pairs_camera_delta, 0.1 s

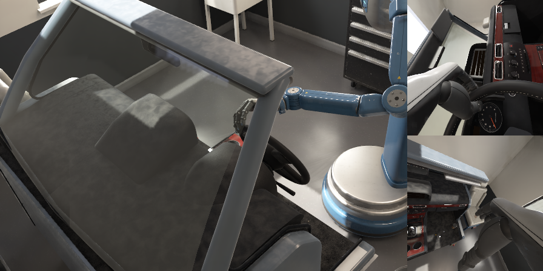R 49 -804 2020, 14 74 66, -99 6 13, 136, tips 21 -15 175, 30 148 177, 6 149 178, -18 150 173, -40 147 146. L 165 -21 1969, -52 83 -21, 85 52 -3, 15, tips 20 -44 175, 29 -81 178, 6 -80 178, -17 -81 172, -39 -78 155. Camera 2513, -13 -74 -66

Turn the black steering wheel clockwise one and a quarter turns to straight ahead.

R: position x=+0 y=+0 z=+0 rotation rx=-0.1 ry=+0.0 rz=+0.0 | L: position x=+7 y=+16 z=+63 rotation rx=-11.1 ry=+15.6 rz=-3.1 grip=-15 thumb thumb_x=+5 thumb_y=-28 thumb_z=-9 index index_x=-1 index_y=+19 index_z=-7 middle middle_x=+0 middle_y=+10 middle_z=-4 ring ring_x=+0 ring_y=+4 ring_z=-2 little little_x=+0 little_y=+1 little_z=+0
